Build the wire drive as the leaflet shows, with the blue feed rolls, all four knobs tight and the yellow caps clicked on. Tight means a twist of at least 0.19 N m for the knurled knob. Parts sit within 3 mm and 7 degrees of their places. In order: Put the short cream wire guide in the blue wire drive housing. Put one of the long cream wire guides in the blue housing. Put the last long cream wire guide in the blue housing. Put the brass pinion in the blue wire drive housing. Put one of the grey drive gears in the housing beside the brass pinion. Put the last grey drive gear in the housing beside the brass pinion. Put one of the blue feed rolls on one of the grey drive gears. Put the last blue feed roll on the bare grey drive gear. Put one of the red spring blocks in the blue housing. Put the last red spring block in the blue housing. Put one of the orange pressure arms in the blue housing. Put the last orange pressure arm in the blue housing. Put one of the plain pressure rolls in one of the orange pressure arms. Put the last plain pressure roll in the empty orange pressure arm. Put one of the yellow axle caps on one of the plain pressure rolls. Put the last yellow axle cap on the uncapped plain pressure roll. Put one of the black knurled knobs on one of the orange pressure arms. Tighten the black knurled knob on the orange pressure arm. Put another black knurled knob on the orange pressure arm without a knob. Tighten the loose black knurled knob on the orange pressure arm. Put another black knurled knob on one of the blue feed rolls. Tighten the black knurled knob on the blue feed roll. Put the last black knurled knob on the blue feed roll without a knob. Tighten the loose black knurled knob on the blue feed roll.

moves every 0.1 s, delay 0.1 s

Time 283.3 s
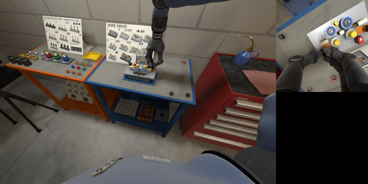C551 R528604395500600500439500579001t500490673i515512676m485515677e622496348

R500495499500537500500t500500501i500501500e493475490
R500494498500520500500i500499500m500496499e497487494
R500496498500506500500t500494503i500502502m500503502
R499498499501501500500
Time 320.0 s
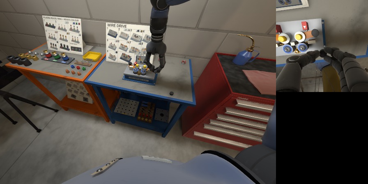C551 R524601380504600497594495468011t500482676i515516678m485516678e616475338

R462500517501464500500
R476502511501477500500
R490505506501489501500
R497507501
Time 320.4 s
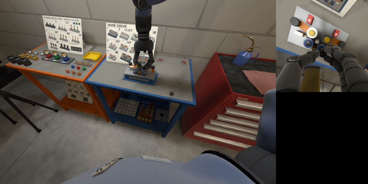C551 R510602387505600499599495514011t500482676i515516678m485516678e598472345

R500505499
hold
hold
hold
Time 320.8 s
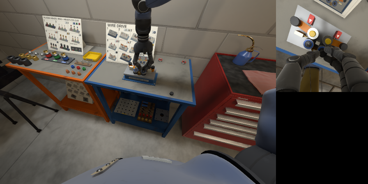C551 R509604387504600500599496514011t500482676i515516678m485516678e597473346

hold
R498499500
R498500499500499499500
R499501498
R499501498
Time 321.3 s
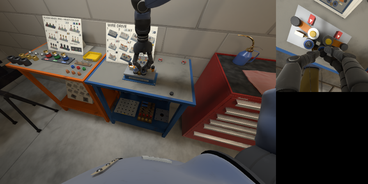C551 R509604387505600500599495515011t500482676i515516678m485516678e597473346

R500502499
R499503499
R499503499
R499501499
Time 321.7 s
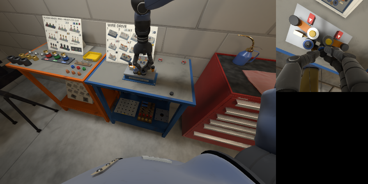C551 R509606387505600500599495515011t500482676i515516678m485516678e596474347

hold
hold
R499500499499507500500
R500500499499513500500e500505503
